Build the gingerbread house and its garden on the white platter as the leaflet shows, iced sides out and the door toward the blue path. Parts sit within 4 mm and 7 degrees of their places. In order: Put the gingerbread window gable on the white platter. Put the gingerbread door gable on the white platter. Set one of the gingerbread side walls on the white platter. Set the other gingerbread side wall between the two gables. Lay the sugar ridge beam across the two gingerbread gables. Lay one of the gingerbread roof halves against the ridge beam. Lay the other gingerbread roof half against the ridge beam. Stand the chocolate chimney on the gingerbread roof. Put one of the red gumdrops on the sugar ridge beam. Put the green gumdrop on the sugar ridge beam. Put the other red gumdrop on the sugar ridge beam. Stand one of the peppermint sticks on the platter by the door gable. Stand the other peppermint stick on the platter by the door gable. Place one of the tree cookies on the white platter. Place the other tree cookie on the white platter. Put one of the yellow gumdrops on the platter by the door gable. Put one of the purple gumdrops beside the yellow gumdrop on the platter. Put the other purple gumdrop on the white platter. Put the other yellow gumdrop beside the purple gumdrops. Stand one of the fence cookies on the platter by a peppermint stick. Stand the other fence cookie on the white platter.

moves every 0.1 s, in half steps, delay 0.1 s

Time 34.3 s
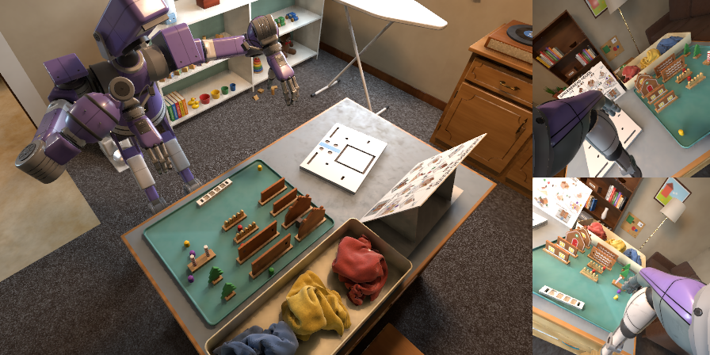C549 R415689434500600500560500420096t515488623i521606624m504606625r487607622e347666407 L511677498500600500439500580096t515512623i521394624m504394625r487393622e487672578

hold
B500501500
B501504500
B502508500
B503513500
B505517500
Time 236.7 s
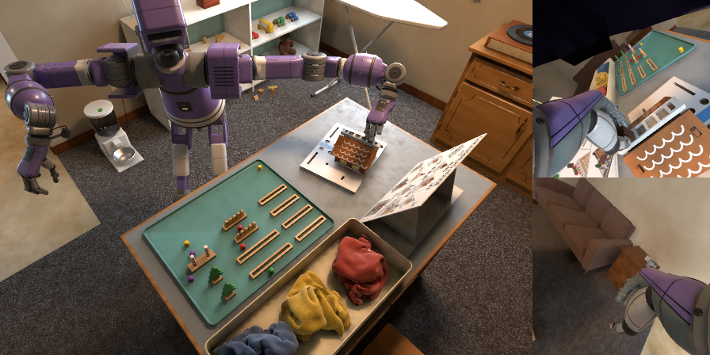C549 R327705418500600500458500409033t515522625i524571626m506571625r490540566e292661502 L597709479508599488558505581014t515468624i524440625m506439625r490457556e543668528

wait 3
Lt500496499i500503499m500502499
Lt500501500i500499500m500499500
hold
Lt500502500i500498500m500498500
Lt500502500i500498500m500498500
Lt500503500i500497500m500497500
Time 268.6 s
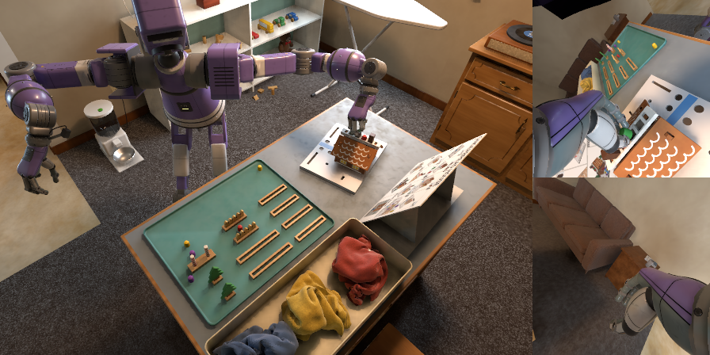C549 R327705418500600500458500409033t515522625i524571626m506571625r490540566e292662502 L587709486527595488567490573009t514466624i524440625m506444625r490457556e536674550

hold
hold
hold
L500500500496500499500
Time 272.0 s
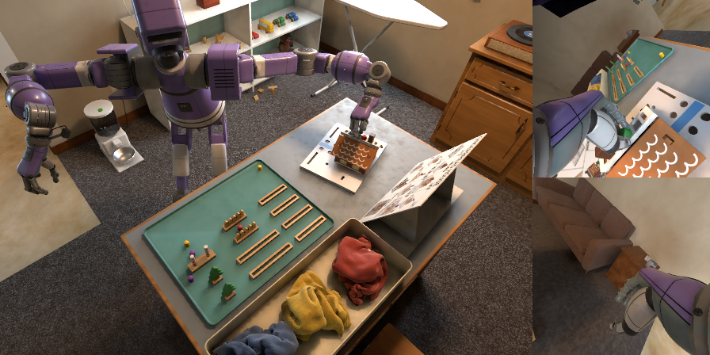C549 R327705418500600500458500409033t515522625i524571626m506571625r490540566e292662502 L587712486513597479568507573012t515468624i524440625m506443625r490457556e537674547

Lt500505499i500493500m500492500r500501502
Li500492500r500501505
Lt500503500m500494500r500503507
Li500499500r500502507
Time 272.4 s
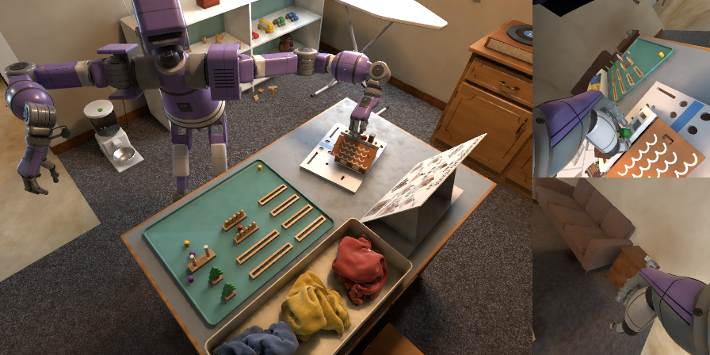C549 R327705418500600500458500409033t515522625i524571626m506571625r490540566e292662502 L587712486513597479568507573022t515472624i524434625m506436625r490458558e537674547

hold
Lr500500503
hold
hold
L500490500
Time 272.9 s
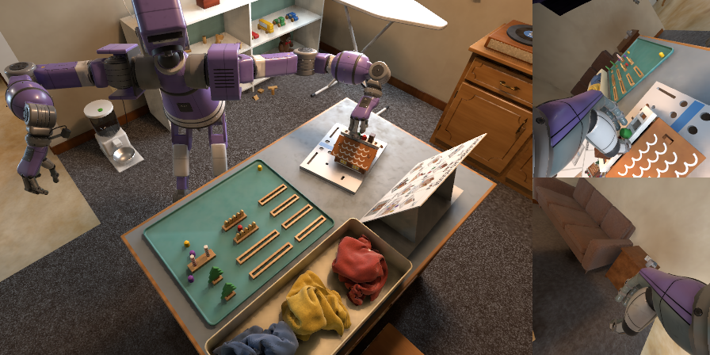C549 R327705418500600500458500409033t515522625i524571626m506571625r490540566e292662502 L587712486513597479568507573025t515473624i524433625m506433625r490460565e537674547

L498476500
L493458495
L482448485t500501500
L457460465502504500500e499488508
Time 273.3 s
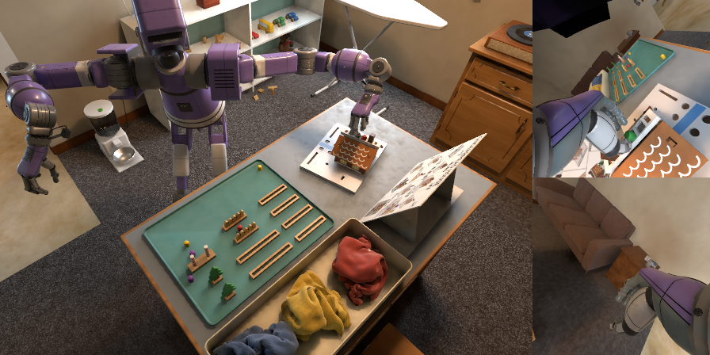C549 R327705418500600500458500409033t515522625i524571626m506571625r490540566e292662502 L586708486513597479568507573025t515473624i524433625m506433625r490460566e537673547

L434480447m500499500
L423490439502504502500
L419494438502506502500e498518500
L419500440502506502500
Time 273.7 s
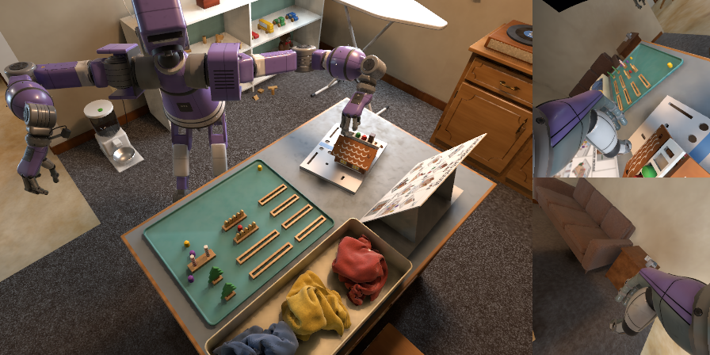C549 R327705418500600500458500409033t515522625i524571626m506571625r490540566e292662502 L576702478513597480569506572026t515474624i524433625m506433625r490460566e537672549

L419506440502506502500
L417512438502504502500
L419516438502504502500
L417518438502506502500
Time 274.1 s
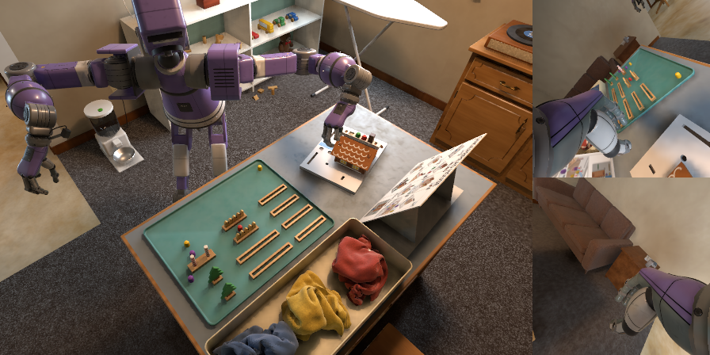C549 R327705418500600500458500409033t515522625i524571626m506571625r490540566e292662502 L557703463511598482572505569027t514474624i524433625m506432625r490460566e537674548

L419520440502506502500
L419522440e513486472
L417524440500504500500
L417524440502506502500
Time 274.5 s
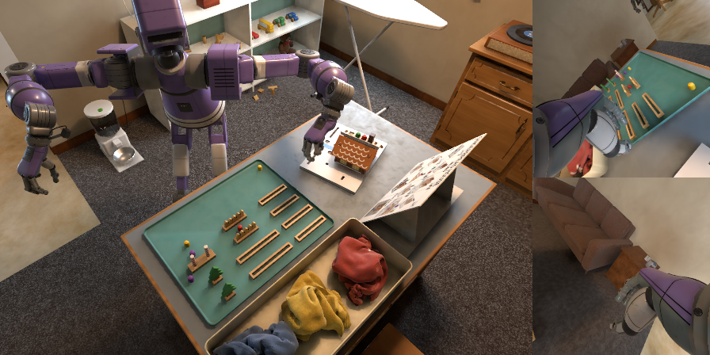C549 R327705418500600500458500409033t515522625i524571626m506571625r490540566e292663502 L541706452509598483574504567027t514474624i524433625m506432625r490460566e539673542

L419522438502506502500
L423524437502504500500
L421524437502504500500
L423522439502504502500
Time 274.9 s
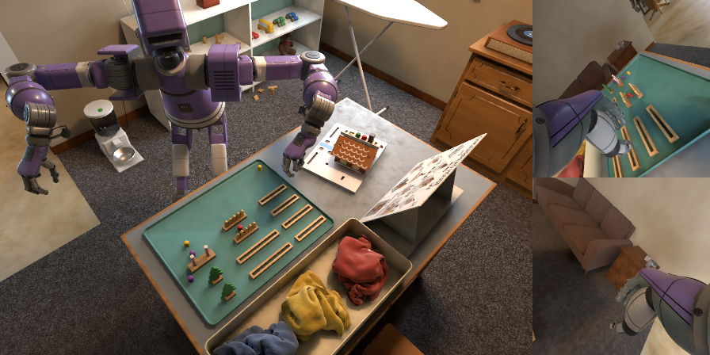C549 R327704418500600500458500409033t515522625i524571626m506571625r490540566e292663502 L522712437508599485576503564027t514474624i524433625m506432625r490460566e543670531

L423520439500504502500
L425520439500506500500
L423522439502506500500
L419522440502504502500
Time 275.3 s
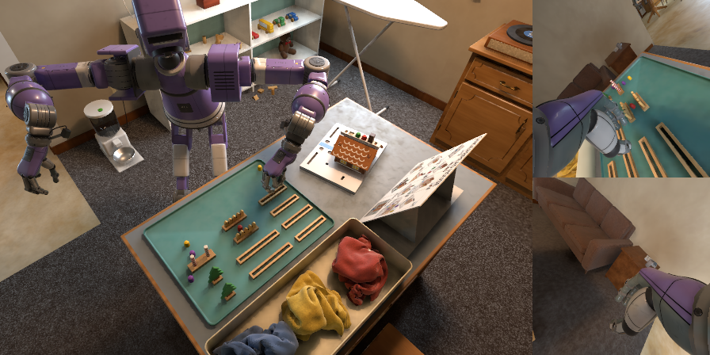C549 R327705418500600500458500409033t515522625i524571626m506571625r490540566e292663502 L507716426507599486578503562027t514474624i524433625m506432625r490460566e544667514

L420520442502504502500
L420522442
L428528444500504500500e472474410
L437544451500504500500
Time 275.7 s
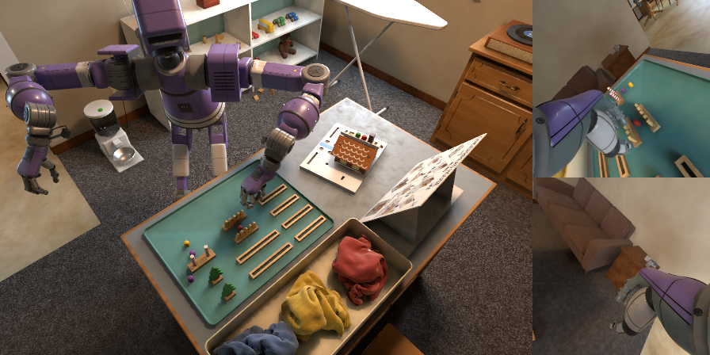C549 R327705418500600500458500409033t515522625i524571626m506571625r490540566e292663502 L488721412506599488580502559027t514474624i524433625m506432625r490460566e541663494

L452556462e469488430
L471562479
L488548488
L496538497
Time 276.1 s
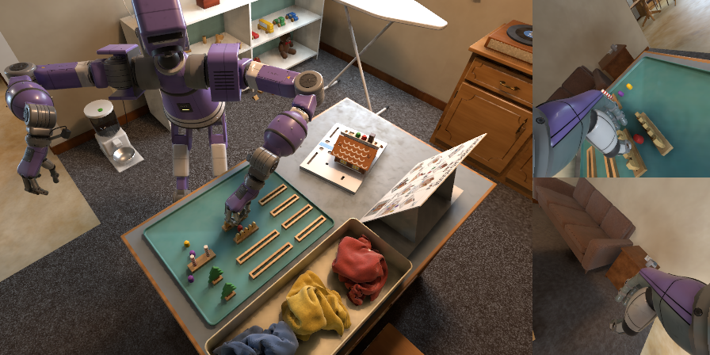C549 R327705418500600500458500409033t515522625i524571626m506571625r490540566e292663502 L477732404506599489582502558027t514474624i524433625m506432625r490460566e535660479

L498522498
hold
L500502500
hold
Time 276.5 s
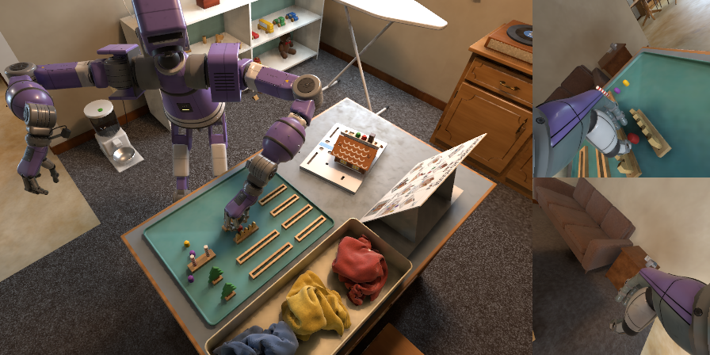C549 R327705418500600500458500409033t515522625i524571626m506571625r490540566e292663502 L476737403505599488582502558027t514474624i524433625m506432625r490460566e534662477

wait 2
L500504500e497492495
L500508500
L500510500500502502500
L502516502e497500493
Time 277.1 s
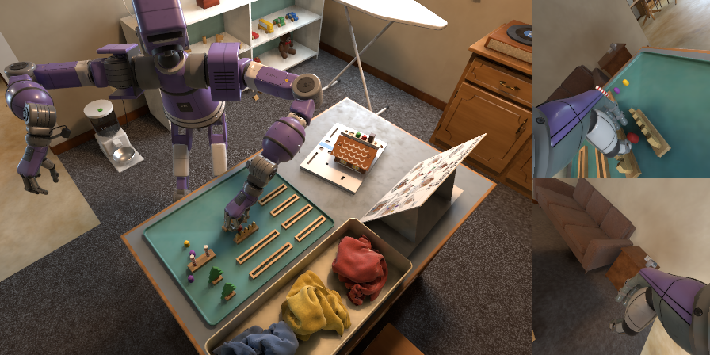C549 R327704418500600500458500409033t515522625i524571626m506571625r490540566e292662502 L476738403505599488582503558027t514474624i524433625m506432625r490460566e533661476

L502516500
L500518502
L500516500
L502516500502500500500
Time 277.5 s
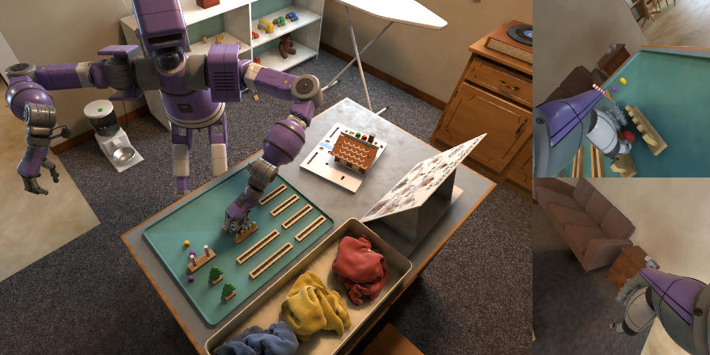C549 R327704418500600500458500409033t515522625i524571626m506571625r490540566e292663502 L476741403504599488582503557027t514474624i524433625m506432625r490460566e533661475

L500510500
L500506502
hold
L500502500
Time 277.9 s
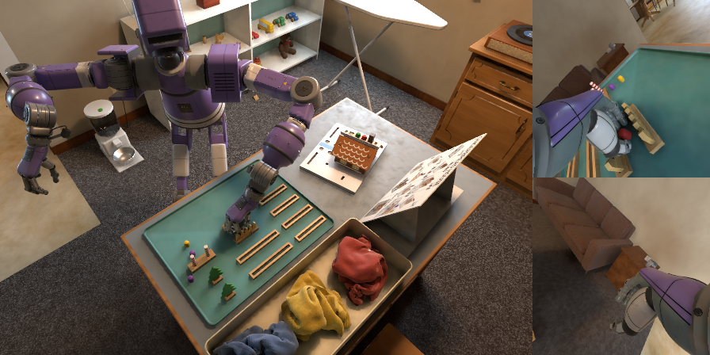C549 R327705418500600500458500409033t515522625i524571626m506571625r490540566e292663502 L477744403504599489582503557027t514474624i524433625m506432625r490460566e532662475

hold
hold
Lt501497500i500501500m500502500
Lt501495500i500503500m500504500
Li500504500
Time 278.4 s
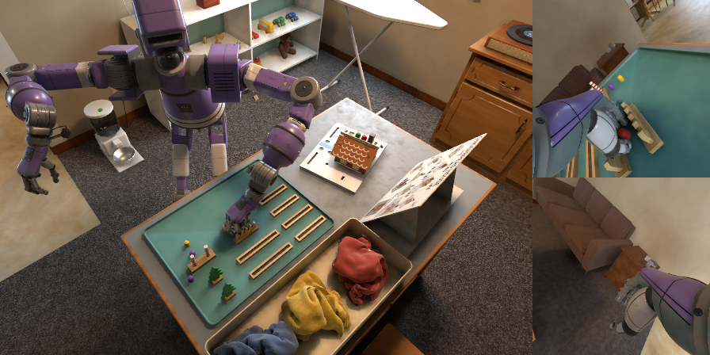C549 R327705418500600500458500409033t515522625i524571626m506571625r490540566e292663502 L477744403504599489582503557026t515474624i524433625m506433625r490460566e532662475

Lt500496500m500504500
Lt500496500i500504500m500504500
Lt500496500i500504500m500504500
Lt500496500m500504500
